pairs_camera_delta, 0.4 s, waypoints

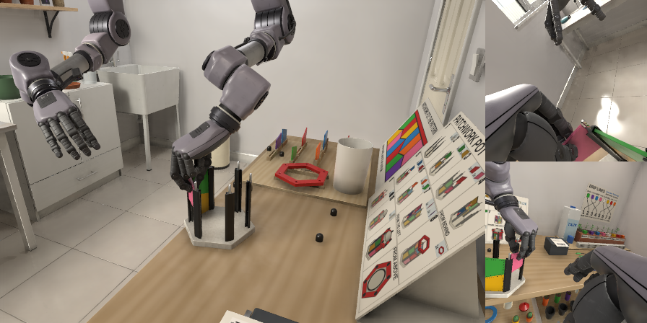R -333 -37 690, 44 83 33, 43 13 -89, 96, tips 15 -12 123, 26 105 124, 5 106 125, -16 106 122, -40 102 103. L -106 46 653, -7 94 35, 93 -7 36, 0, tips 15 -39 124, 21 -52 125, 5 -53 125, -12 -42 56, -28 -40 51. Base. Camera 426, 2 -92 -39

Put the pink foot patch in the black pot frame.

R: position x=+0 y=+0 z=+0 thumb thumb_x=+0 thumb_y=+0 thumb_z=+0 index index_x=+0 index_y=+0 index_z=+0 middle middle_x=+0 middle_y=+0 middle_z=+0 ring ring_x=+0 ring_y=+0 ring_z=+0 | L: position x=+0 y=+8 z=+3 grip=+1 thumb thumb_x=+2 thumb_y=-14 thumb_z=-5 index index_x=-1 index_y=+9 index_z=-4 middle middle_x=+0 middle_y=+6 middle_z=-3 ring ring_x=+0 ring_y=+1 ring_z=+1 little little_x=+0 little_y=+0 little_z=+0 | base forward=+0 left=+0 turn_left=+0.0
